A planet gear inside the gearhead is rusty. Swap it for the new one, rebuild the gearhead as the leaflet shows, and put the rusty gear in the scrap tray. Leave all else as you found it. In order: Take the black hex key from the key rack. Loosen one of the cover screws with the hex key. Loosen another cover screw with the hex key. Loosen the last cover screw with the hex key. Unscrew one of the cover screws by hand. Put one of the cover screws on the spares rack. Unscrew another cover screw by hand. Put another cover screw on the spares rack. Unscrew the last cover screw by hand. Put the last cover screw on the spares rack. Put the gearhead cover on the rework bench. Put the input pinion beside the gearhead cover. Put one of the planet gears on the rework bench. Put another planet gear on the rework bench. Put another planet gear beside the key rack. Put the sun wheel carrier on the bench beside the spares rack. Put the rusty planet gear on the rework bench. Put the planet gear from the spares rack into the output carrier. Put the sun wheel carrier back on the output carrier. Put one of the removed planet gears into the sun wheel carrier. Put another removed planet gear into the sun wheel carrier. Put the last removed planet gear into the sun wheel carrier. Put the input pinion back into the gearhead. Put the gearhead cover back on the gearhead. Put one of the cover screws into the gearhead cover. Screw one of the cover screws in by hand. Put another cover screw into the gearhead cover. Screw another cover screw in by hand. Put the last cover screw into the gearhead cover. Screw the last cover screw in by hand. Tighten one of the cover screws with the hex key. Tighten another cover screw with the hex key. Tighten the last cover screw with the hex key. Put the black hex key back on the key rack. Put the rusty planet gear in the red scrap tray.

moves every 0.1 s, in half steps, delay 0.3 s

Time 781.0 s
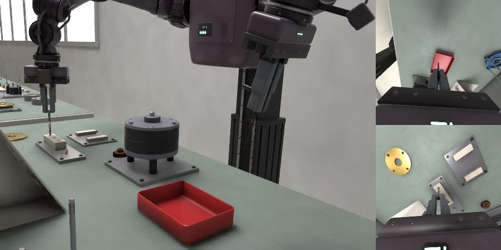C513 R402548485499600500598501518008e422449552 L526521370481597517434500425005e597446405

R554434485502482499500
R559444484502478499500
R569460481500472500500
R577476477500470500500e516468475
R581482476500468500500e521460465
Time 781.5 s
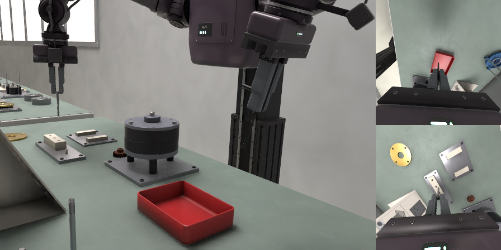C513 R410534482499600499596501528008e424441553 L526521370481597517434500425005e597446405

R582482475500466500500
R582480475500466497500
R582480475500468497500
R581480476500468500500
R579480478500466500500
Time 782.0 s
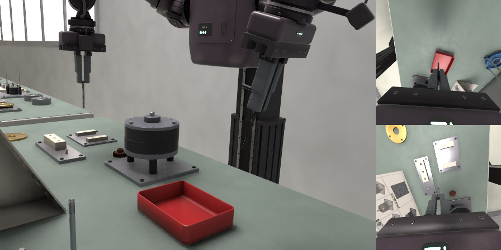C513 R432524475499600500583501556008e428433547 L526521370481597517434500425005e597446405

R575484478500468500500
R571492479500470500500e523486458
R566498480499472498500
R562500481499472498500
R562500481500472500500
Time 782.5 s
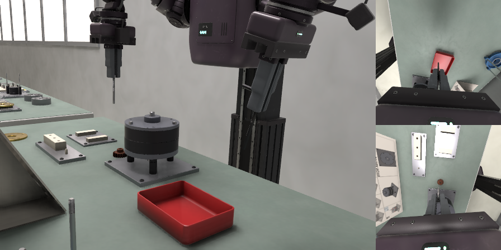C513 R452520468499600500563501577008e433428536 L526521370481597517434500425005e597446405

R560502483500474500500
R554504485499478498500
R542506489499482498500
R525512496500490500500
R508518501
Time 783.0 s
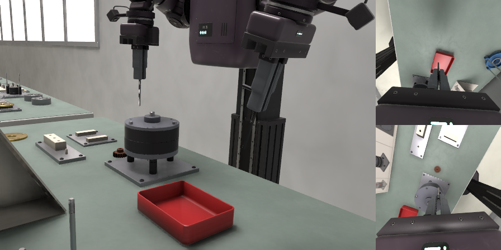C513 R472520461499600500538500592008e440426525 L526521370481597517434500425005e597446405

R500516503
R498510504
R499504506
hold
hold
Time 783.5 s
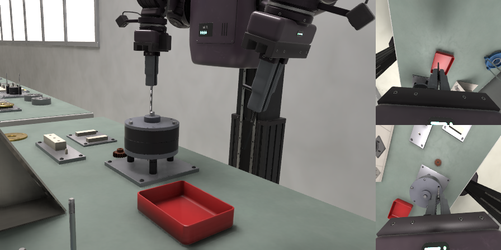C513 R478523459499600500530500595008e442428520 L526521370480597517434500425005e597446405

hold
R500500503
R501502502
hold
R502504503
R501506504
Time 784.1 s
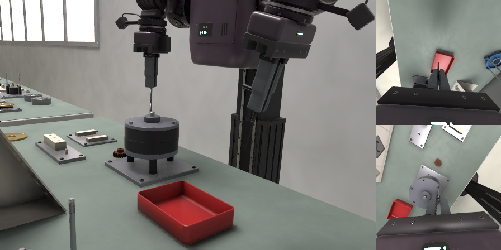C513 R478524460499600500530500595008e442428520 L526521370480597517434500425005e597446405

R500506503
R500504503
R500504503
hold
R501502504
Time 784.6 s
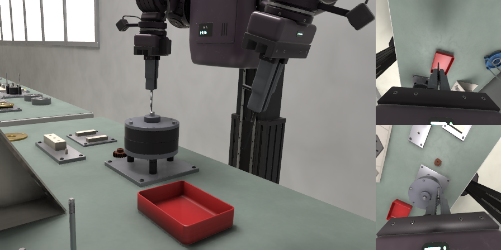C513 R478526459499600500530500595008e442429520 L526521370481597517434500425005e597446405

R501504504
R500504503
R500504503
R500504503
hold
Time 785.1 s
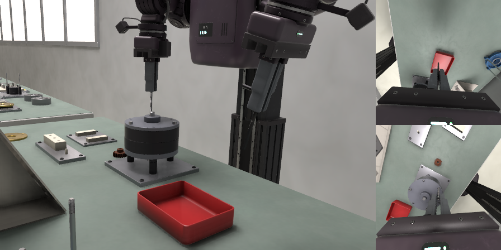C513 R478527459499600500530500595008e441430519 L526521370481597517434500425005e597446405

R502500503
hold
hold
hold
R500502503
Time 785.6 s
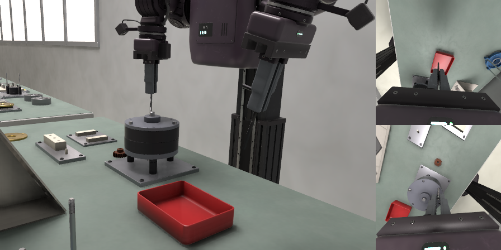C513 R478528459499600500530500595008e441430519 L526521370481597517434500425005e597446405

R500506503
R500508503
R500510503
R500510503
R501510504
R501510504
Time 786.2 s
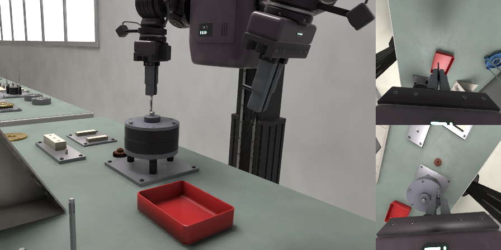C513 R478529459499600500530500595008e441431518 L526521370481597517434500425005e597446405

R500510503
R500510503
R500510503
R501510504
R501510504
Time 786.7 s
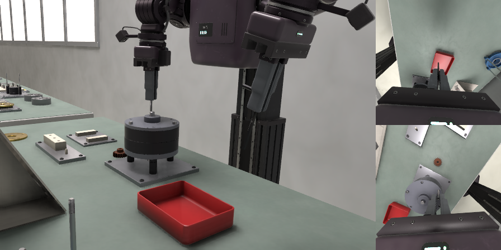C513 R478533459499600500530500595008e441433517 L526521370481597517434500425005e597446405

R501510504
R500510503
R500510503
R500510503
R500510503
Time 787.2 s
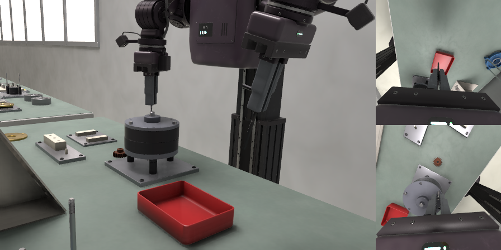C513 R478536460499600500530500595008e440434516 L526521370481597517434500425005e597446405

R500510503
R500510503
R500510503
R500510503
R500510503
